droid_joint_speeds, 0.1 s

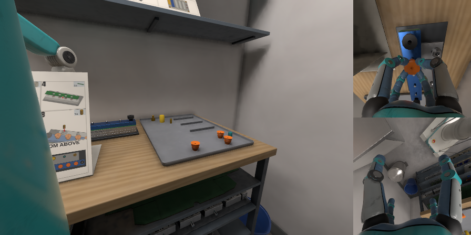R joints 85 53 -69 104 -84 92 158, 448 -180 1043, 0 0 -100, 0 100 0, 126, tips 0 -73 123, 72 0 123, 0 72 123, -72 0 123. L joints 64 130 -103 92 120 -60 -103, 158 723 986, 2 -1 -100, -39 92 -2, 24, tips 0 18 122, 18 0 122, 0 -19 122, -19 0 122. Torso joints 475. Base. Head 50 15. Camera 137 72 1118, 62 74 -26, 77 -64 0

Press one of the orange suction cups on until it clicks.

[0.00, -0.01, 0.00, -0.01, 0.00, 0.00, 0.00, 0.00, 0.000, 0.000, 0.000, 0.000, 0.000, 0.000, 0.000, 0.000, 0.000, 0.000, 0.000, 0.000, -0.02, -0.07, -0.10, 0.00, 0.02, 0.13, 0.00, 0.93, 0.000, 0.000, 0.000, -0.009, 0.000, -0.005, 0.000, 0.000, 0.000, 0.000, 0.000, 0.000, 0.000, 0.000, 0.000, 0.00, 0.00, 0.00]
